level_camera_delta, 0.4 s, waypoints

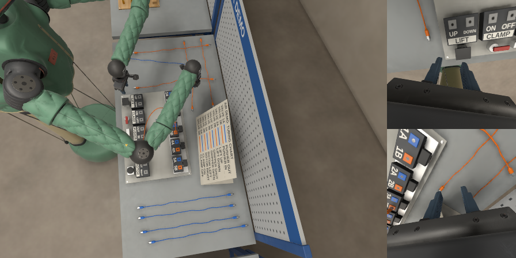R 68 1302 692, 3 100 -4, 56 1 83, 40. L -325 1291 675, -2 100 0, -22 0 -98, 40. Base. Camera 2295, 6 95 32, 100 -6 0

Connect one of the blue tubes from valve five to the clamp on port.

R522517618483475467500 L473516643507492538500 B500500500
